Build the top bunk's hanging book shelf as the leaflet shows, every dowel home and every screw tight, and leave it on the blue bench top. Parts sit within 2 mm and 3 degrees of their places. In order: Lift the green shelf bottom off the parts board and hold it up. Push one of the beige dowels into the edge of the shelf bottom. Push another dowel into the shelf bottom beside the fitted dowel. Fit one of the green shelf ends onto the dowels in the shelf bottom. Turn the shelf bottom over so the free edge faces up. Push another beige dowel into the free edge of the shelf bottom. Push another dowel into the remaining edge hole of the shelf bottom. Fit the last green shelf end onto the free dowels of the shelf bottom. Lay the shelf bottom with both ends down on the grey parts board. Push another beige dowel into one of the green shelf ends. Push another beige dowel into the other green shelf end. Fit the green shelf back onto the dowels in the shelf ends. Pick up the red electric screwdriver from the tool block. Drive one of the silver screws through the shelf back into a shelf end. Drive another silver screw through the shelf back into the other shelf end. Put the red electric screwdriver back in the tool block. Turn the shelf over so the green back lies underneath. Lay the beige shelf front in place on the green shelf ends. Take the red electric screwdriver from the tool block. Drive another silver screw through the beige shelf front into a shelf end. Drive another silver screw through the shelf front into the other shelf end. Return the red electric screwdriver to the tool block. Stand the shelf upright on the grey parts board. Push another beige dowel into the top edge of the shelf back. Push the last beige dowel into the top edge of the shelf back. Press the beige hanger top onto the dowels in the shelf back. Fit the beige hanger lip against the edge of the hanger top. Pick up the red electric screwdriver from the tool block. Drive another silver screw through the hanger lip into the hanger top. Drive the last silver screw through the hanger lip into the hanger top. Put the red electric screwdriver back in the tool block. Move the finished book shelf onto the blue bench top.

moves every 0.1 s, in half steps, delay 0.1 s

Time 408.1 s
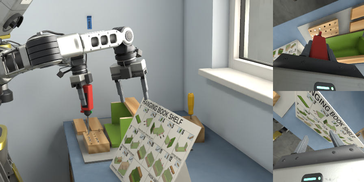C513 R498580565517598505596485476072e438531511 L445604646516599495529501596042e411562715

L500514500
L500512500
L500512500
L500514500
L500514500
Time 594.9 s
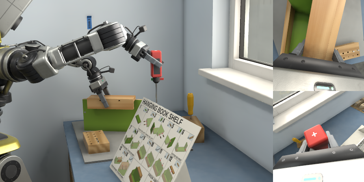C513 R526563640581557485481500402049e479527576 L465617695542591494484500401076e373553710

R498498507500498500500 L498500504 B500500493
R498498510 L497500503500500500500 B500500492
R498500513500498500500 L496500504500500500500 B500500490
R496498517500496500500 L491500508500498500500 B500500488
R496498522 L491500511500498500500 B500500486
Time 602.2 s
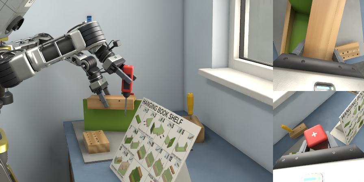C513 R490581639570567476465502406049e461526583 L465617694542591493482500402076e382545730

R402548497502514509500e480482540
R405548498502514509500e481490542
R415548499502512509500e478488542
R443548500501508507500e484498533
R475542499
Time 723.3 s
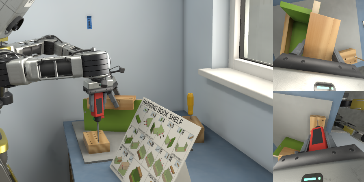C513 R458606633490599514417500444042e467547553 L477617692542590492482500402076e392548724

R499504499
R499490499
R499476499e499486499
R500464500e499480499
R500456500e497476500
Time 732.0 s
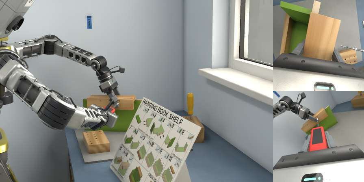C513 R469609632512516598589542482042e443575514 L477617692542590492482500402076e392547724

hold
hold
hold
hold
hold
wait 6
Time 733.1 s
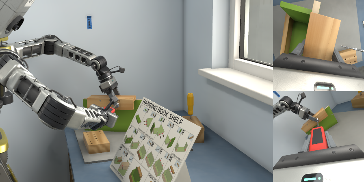C513 R469609632512516598589542482042e443575514 L477617692542590492482500402076e392547724

hold
hold
hold
hold
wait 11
R500498503501500499500
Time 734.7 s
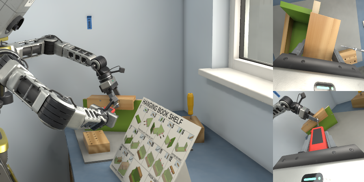C513 R469609632512516598589542482042e443575514 L477617692542590492482500402076e392547724

R501498513
R500498524
R502496526
R502498520
R502498514
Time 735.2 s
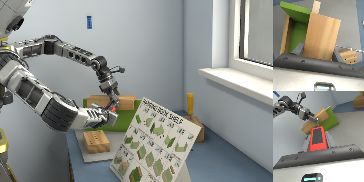C513 R469609637512516598589542482042e445578517 L477617692542590492482500402076e392547724

R502498511
R502498511
R504500513
R503498519
R503498521
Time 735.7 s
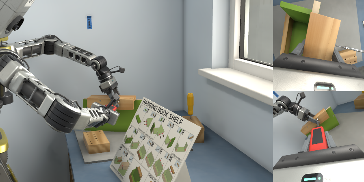C513 R470609641512516598589542482042e446580520 L477617692542590492482500402076e392547724

R502498517501498499500 L499500496
R501498510 L499500490
R500496506 L499500484499500501500
R498494507 L499502479
R498492510 L498502474496502501500
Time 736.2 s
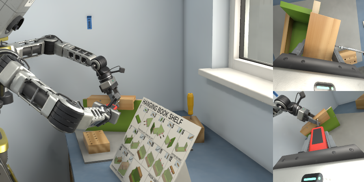C513 R471609643512516598589541482042e448580522 L478617691542591493483500401076e392547724

R498490513 L498502472496504501500
R499492514504498502500 L498502472
R499494514
L497502470
R498494515
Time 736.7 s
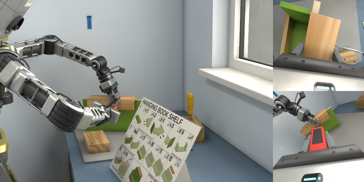C513 R471609643512516598589542483042e448580522 L478617691542591493484500401076e392547724

hold
R498492515
R498492515
hold
R496492517
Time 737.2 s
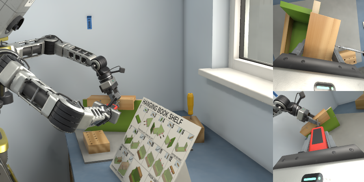C513 R471609643512516598589542482042e448580522 L478617691542591493484500401076e392547724

hold
L497502470
hold
R498494515
hold
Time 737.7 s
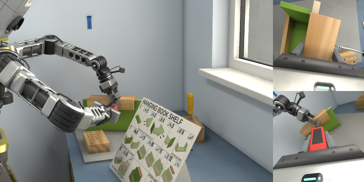C513 R471609644512516598589541482042e448581522 L478617691542591493484500401076e392547724

R496492517
R496492517
hold
hold
R496492517 L496502469
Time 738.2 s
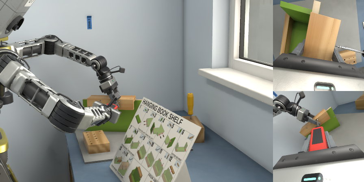C513 R471609644512516598589541482042e448581522 L478617691542591493484500401076e392547724

hold
R496492517
hold
R496494517 L496502469496508501500
hold
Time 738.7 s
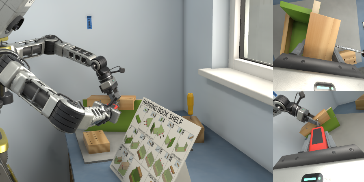C513 R471609644512516598589541482042e448581523 L478617691542591493484500401076e392547724

R498492518
hold
hold
hold
R498494518
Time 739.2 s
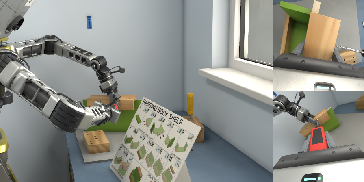C513 R471609644512516598589541482042e448581523 L478617691542591493484500401076e392547724

L497502467
hold
R496492520
R496492520504498502500
hold
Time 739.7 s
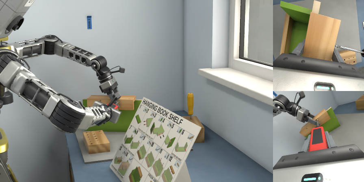C513 R471609645512516598590541482042e448581523 L478617691542591493484500401076e392547724

L496502466
hold
R498492518
hold
R496492520
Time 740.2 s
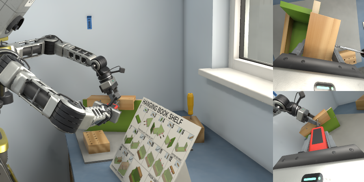C513 R471609645512516598590541482042e449581523 L478617691542591493484500401076e392547724

hold
hold
hold
R498492518
hold
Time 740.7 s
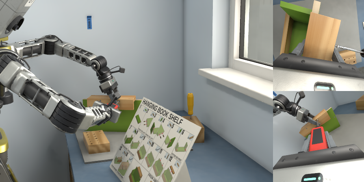C513 R471609645512516598590541482042e449581524 L478617691542591493484500401076e392547724

R498492518
R496492520
hold
R496492520
L494502464
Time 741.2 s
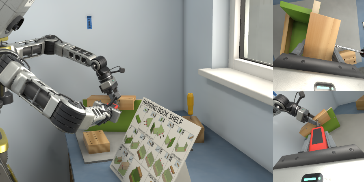C513 R471609646512516598590540482042e449581524 L478617691542591493484500401076e392547724

R498492521
hold
L496502463
R498492521506498503500
hold
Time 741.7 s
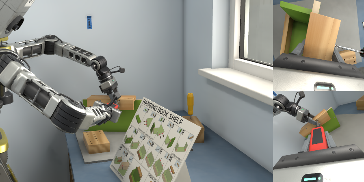C513 R471609646512516598590540483042e449581524 L478617691542591493484500401076e392547724

hold
hold
R496492522
hold
hold
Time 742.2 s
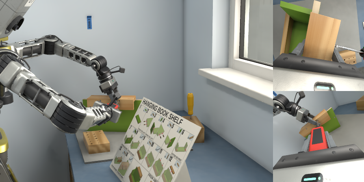C513 R471609646512516598590540483042e449582524 L478617691542591493484500401076e392547724

hold
R496492522 L495502462
hold
hold
R498492524
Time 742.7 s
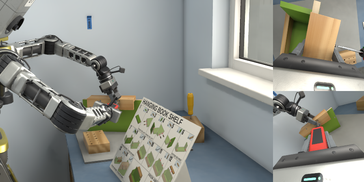C513 R472609646512516598590540483042e449582525 L478617691542591493484500401076e392547724

hold
hold
hold
R498490524
hold
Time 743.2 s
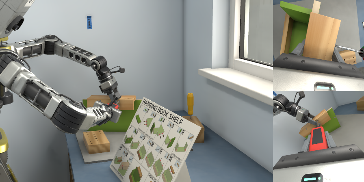C513 R472609647512516598590540483042e449582525 L478617691542591493484500401076e392547724

hold
R498492524
hold
L495502459
R498490524
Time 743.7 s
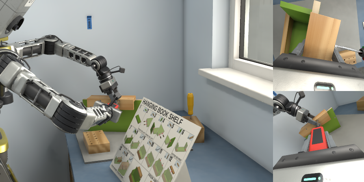C513 R472609647512516598590540483042e449582525 L478617691542591493484500401076e392547724

hold
R496492525 L495502459494510503500
R496492525
hold
hold
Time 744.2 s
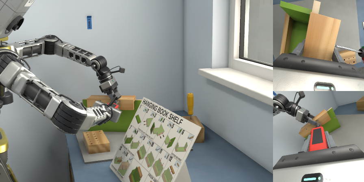C513 R472609647512516598590540483042e449582525 L478617691542591493484500401076e392547724

R496492525
hold
R497492527
hold
hold
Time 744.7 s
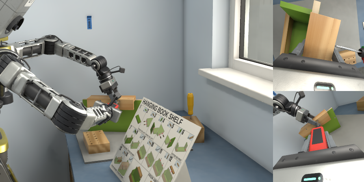C513 R472609647512516598590540483042e449582526 L478617691542591493484500401076e392547724

hold
R497490527
L493502457
hold
R497492527
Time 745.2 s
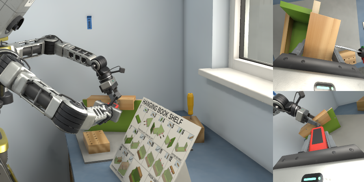C513 R472609648512516598590540483042e450582526 L478617691542591493484500401076e392547724

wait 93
L495502459
R498492521 L494502467496510501500
R498494518 L494500476497508500500
R498496515 L495500486497506500500
R498498513503500506500 L496498493
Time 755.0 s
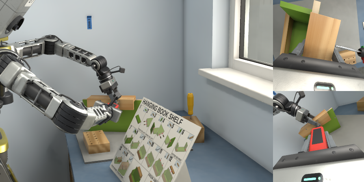C513 R472609648511515598590540483042e450582526 L477617691542591493484500401076e392547724

R500500508 L497498503500504500500
R501500501 L498498507501502499500
R499502487 L500498506
R497500473498502504500 L498498504501500499520
R493498466497504511500 Le500494500
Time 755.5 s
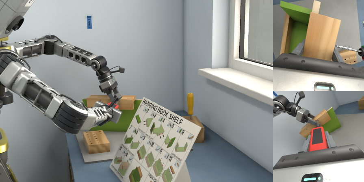C513 R472610647511515598589542484042e449582526 L477617692542591493483500401076e391547725

R493496469495506521500
R494496481491512535500
R495494494488516549500 L500496500
R494492503486516559500 L491480502
R494490503485518563500e522462509 L481462503
